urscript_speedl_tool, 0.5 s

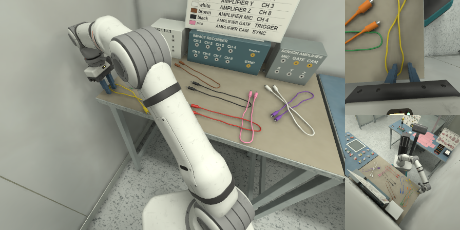R -268 462 550, 16 99 -6, -37 0 -93, 27. Base. Head -10 49. Camera 475, 0 76 65, 100 0 0

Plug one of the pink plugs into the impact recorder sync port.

speedl(in_tool([0.013, -0.001, -0.040, 0.00, 0.00, 0.00]), a=5)
rq_move(191)
set_base([0.000, 0.000, 0.000])
set_head([0.00, 0.00])
